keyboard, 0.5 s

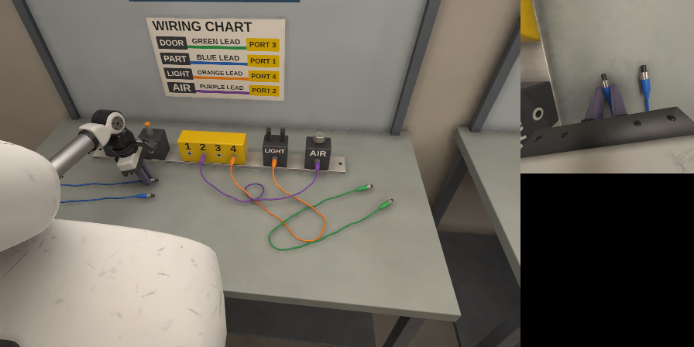R -376 748 757, 21 98 1, 4 0 -100, 13. Base. Camera 762, -2 70 72, 100 3 0

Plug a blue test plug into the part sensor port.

> a2 r71 w4 q33 x13
